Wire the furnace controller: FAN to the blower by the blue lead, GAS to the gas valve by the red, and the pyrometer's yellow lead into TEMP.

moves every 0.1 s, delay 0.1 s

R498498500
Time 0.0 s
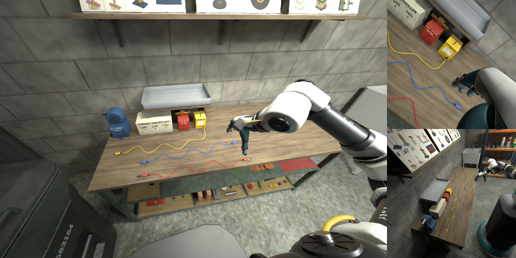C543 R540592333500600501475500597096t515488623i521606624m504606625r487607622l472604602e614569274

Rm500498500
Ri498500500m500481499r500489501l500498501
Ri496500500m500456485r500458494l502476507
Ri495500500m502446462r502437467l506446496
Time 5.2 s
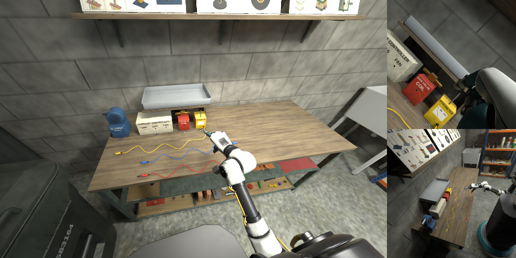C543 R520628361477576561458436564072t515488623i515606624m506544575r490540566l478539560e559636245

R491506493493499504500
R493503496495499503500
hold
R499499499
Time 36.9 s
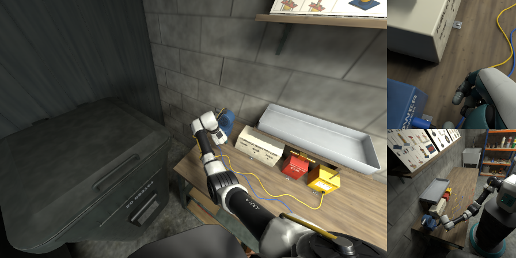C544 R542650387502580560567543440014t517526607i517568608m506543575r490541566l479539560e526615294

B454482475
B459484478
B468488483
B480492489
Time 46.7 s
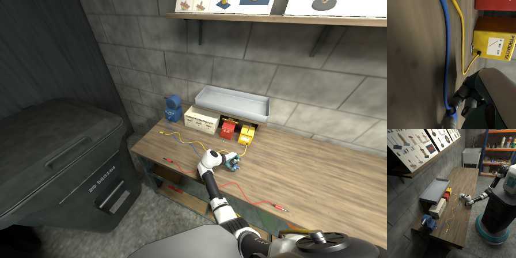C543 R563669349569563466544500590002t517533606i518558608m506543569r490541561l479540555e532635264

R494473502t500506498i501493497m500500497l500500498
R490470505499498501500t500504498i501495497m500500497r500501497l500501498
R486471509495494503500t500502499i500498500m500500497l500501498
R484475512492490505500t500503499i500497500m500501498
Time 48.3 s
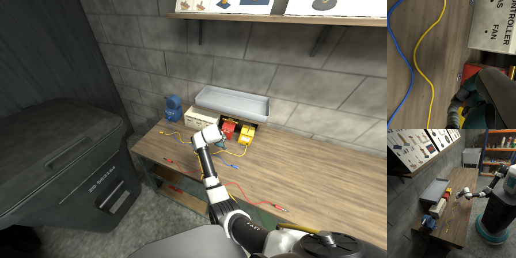C543 R543647368566574492476531592000t516541606i519550608m506543569r490540561l479540555e526628277

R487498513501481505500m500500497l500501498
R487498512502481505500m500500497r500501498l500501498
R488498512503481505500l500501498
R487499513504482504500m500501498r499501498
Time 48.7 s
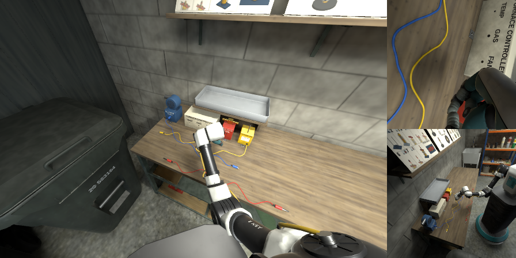C543 R537647374561579509450529582000t516541606i519550608m507544565r491540558l479541553e527628279

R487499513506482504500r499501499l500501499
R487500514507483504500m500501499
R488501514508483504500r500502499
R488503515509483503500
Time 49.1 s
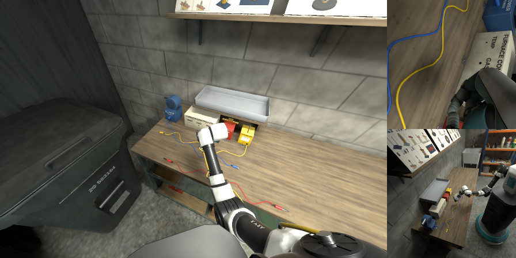C543 R532647381552580530429520568000t516541606i519550608m507545563r490542557l478542551e531629279

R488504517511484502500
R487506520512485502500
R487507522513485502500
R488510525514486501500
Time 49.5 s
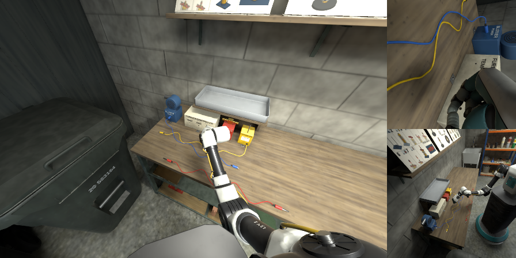C543 R526650389540576551415509552000t516541606i519550608m507545563r490543556l478542551e534629278

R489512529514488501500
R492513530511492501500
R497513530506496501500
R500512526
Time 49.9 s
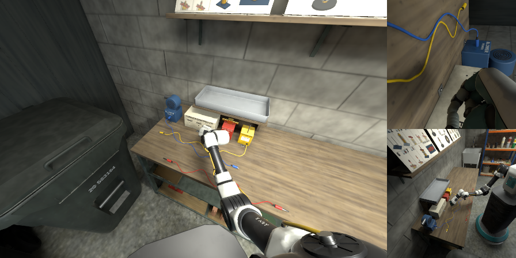C543 R522655401529566570408500538000t516541606i519550608m507545563r490543556l478542551e536627282

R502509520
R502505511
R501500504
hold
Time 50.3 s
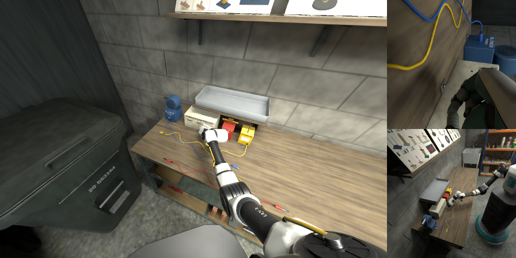C543 R522659410528565571407499537000t516541606i519550608m507545563r490543556l478542551e536622290

hold
hold
R501492490498502499500
R503485480495504499500t502504497i501497496m500500502r500499502l501499501
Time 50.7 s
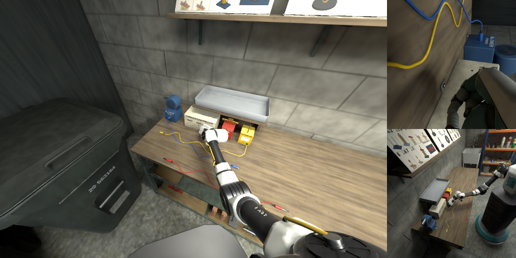C543 R523659410528565571407499537000t516541606i519550608m507545563r490543556l478542551e536622290

R504481473491507499500t502494500i499508499m500500504r500499504l501499503
R506480471488510498500t501487502i498516500m500498508r500497507l501497506
R508482472487514498500t500486502i498515501m500499508r500498507l501498506
R509484475487516497500t500490501r500499505l500499504
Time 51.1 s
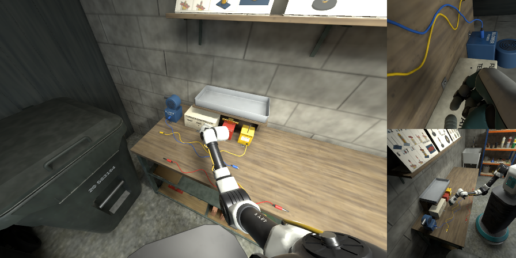C543 R525652399536573558412507547004t517533606i518562607m507543569r490540562l479540556e535625285

R509488477488517497500m500500504l500500502
R509489478490518497500r500500502l500500502
R510491479491518496500r500500501l500500501
R511493480493519496500
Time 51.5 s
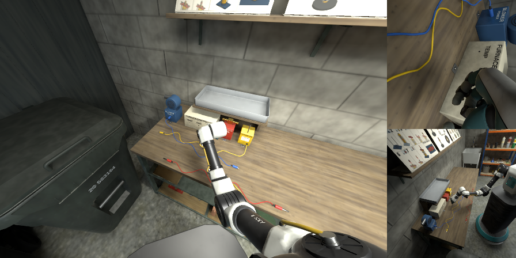C543 R530648389550579536426518565014t517526607i517568608m507543574r490540566l479539559e531626283

R511494482494519496500
R510495483495519496500
R509495483497520495500
R510496482498520495500
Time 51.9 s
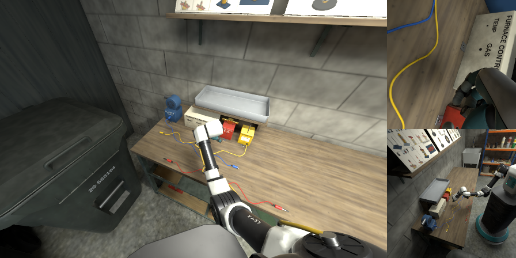C543 R535647382561578514447527580014t518526607i517568608m507543574r490540566l479539560e527626283

R510497483500520495500
R511498483501520495500
R511499484502519495500
R511499484503519495500
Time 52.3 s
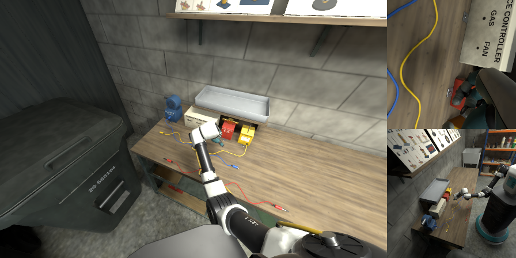C543 R540646374568574496474529592014t518526607i517568608m507543574r490540566l479539560e524626281

R511500484503519494500
R512500484504519494500
R513500484506518494500
R513501483507517494500
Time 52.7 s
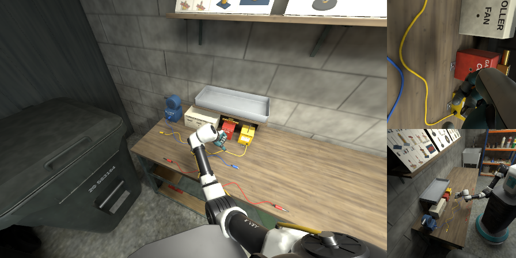C543 R545647368570569481502525597014t518526607i517568608m507543574r490540566l479539560e523627279

R513503482507517493500
R513504482508517493500
R514506481509517493500
R516508480510516494500
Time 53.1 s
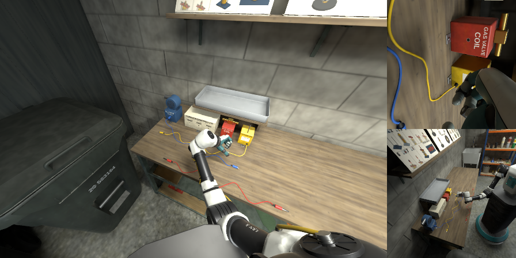C543 R551649360570565471527513595014t518526607i517568608m507543574r490540566l479539560e524629276

R517510479509514494500
R517511479507511495500
R514514480504506497500
R511514482
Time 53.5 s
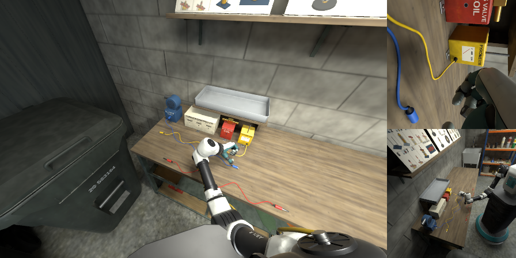C543 R558653352569564466545499589014t518526607i517568608m507543574r490540566l479539560e527632270

R506509488
R502502495
hold
hold
R501509500
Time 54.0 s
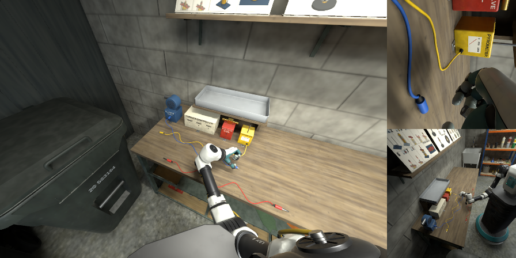C543 R561657348569564466545499589014t518526607i517568608m507543574r490540566l479539560e530634265

R502519501499501500500
R502523501
R501521501500501500500
R500517500
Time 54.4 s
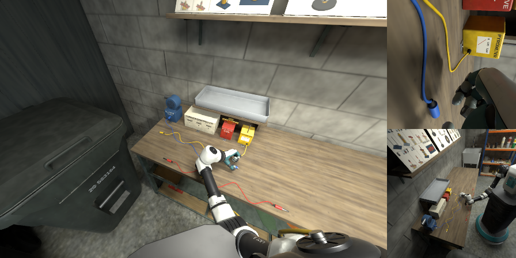C543 R562664349569563464546500589014t518526607i517568608m507543574r490540566l479539560e531634265

R500511499
R500504499
hold
R499499499
